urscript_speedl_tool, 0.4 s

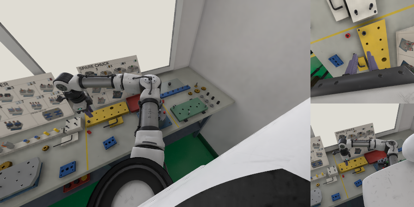R -382 497 362, 0 100 0, -36 0 93, 28. Base. Head -26 49. Camera 1470, 0 75 66, 100 0 0

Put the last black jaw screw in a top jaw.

speedl(in_tool([0.119, 0.037, 0.093, 0.01, 0.00, -0.28]), a=5)
rq_move(191)
set_base([0.000, 0.000, 0.000])
set_head([0.00, 0.00])
